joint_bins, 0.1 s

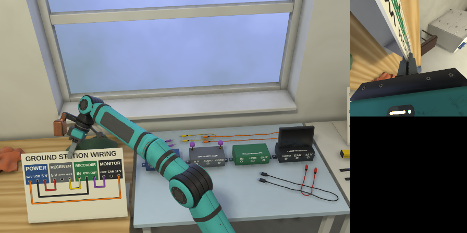R joints -71 35 51 40 92 -37, 227 929 258, -60 21 -77, -77 -41 49, 3. Camera -576 40 1253, 72 36 -59, 42 -91 -3

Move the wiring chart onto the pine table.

128 128 129 128 127 127 0
